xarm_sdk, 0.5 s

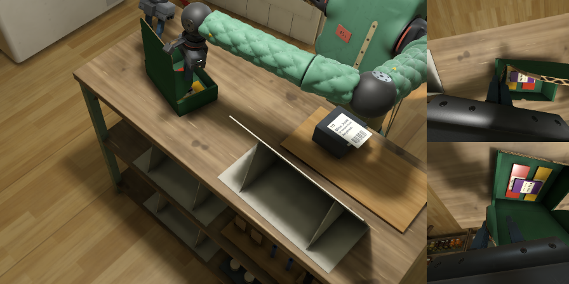R 715 -433 173, 34 5 -94, -16 99 0, 36. L 760 -217 174, 17 -6 -98, -37 -93 0, 2. Camera 1406 545 1218, -41 -41 -81, -71 70 1
right.set_servo_cartesian([715.4, -433.4, 172.7, -180.0, 20.3, -171.0])
right.set_gripper_position(277)
left.set_servo_cartesian([760.4, -217.2, 174.3, -179.9, -10.4, -21.5])
left.set_gripper_position(17)

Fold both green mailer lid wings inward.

right.set_servo_cartesian([707.9, -428.9, 172.6, -180.0, 20.2, -145.1])
right.set_gripper_position(282)
left.set_servo_cartesian([758.0, -226.7, 173.7, -179.8, -10.3, -8.7])
left.set_gripper_position(2)
